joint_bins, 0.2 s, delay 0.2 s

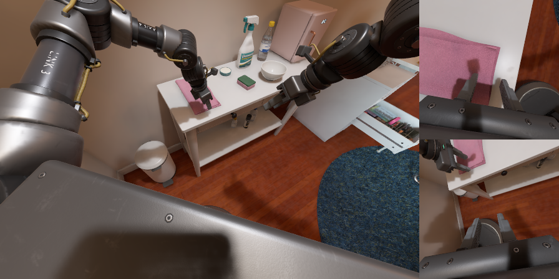R joints 107 31 -87 114 -68 11 -42, 508 -84 1001, 15 43 -89, 67 -70 -22, 35. L joints 109 23 -127 93 -46 4 -66, 625 176 844, 27 -15 -95, -73 -68 -10, 46. Torso joints 638. Camera 118 19 1321, 53 15 -83, 27 -96 0

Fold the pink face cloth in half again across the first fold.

128 128 128 128 128 128 127 81 124 127 127 125 130 127 126 86 128
